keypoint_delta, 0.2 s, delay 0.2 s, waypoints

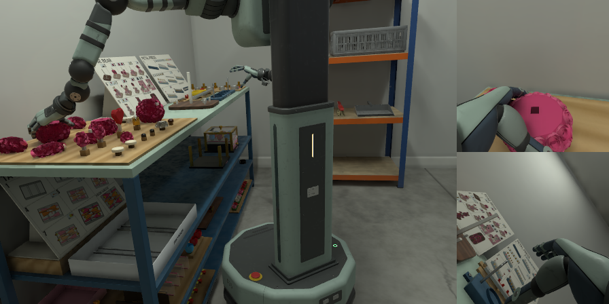R 35 133 1824, -85 49 20, -50 -87 0, 81, tips 13 -10 103, 18 89 104, 3 89 105, -11 90 102. L -598 198 1082, -29 74 60, 90 0 44, 81, tips 13 25 95, 18 -93 102, 3 -93 103, -10 -91 101. Base. Camera 1026, -2 28 96, 100 7 0

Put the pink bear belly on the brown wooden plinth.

R500500501t500500500 L500494500500500500500500500t498490505i499513504m500512503r500505501 B500500499
